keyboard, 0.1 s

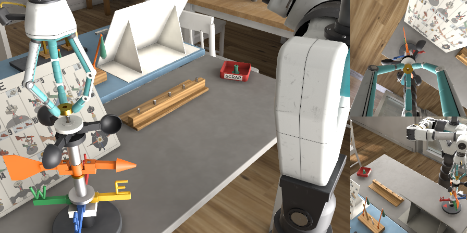R -206 388 618, 0 100 -1, 61 0 79, 23, tips 0 -20 198, 15 8 198, -15 9 198. Base. Camera 1462, 0 55 83, 100 0 0

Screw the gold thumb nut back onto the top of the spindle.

> f1 x15
